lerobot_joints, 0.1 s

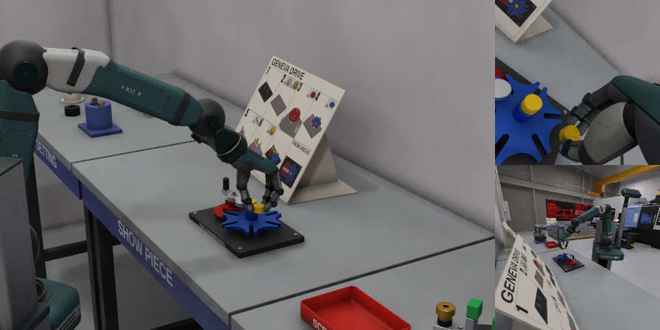R joints 55 4 113 26 -1, 365 -407 96, -1 0 -100, 59 -81 0, 16, tips 16 30 124, 24 61 125, 6 61 125. Torso joints 477. Base. Camera -1174 -790 762, 91 24 -34, 25 -97 -1
{"j1.pos": 54.7, "j2.pos": 4.4, "j3.pos": 113.1, "j4.pos": 25.5, "j5.pos": -0.9, "grip.pos": 16, "thumb_x.pos": 15.7, "thumb_y.pos": 30.4, "thumb_z.pos": 123.8, "index_x.pos": 23.6, "index_y.pos": 61.4, "index_z.pos": 125.4, "middle_x.pos": 5.5, "middle_y.pos": 61.1, "middle_z.pos": 124.6, "t1.pos": 476.7, "forward.pos": 0.0, "left.pos": 0.0, "turn_left.pos": 0.0}

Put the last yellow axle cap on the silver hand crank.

{"j1.pos": 48.8, "j2.pos": 3.8, "j3.pos": 111.1, "j4.pos": 28.3, "j5.pos": -0.2, "grip.pos": 1, "thumb_x.pos": 16.4, "thumb_y.pos": 45.1, "thumb_z.pos": 118.6, "index_x.pos": 22.5, "index_y.pos": 53.6, "index_z.pos": 122.7, "middle_x.pos": 5.9, "middle_y.pos": 54.5, "middle_z.pos": 121.8, "t1.pos": 476.6, "forward.pos": 0.2, "left.pos": 0.0, "turn_left.pos": 0.0}
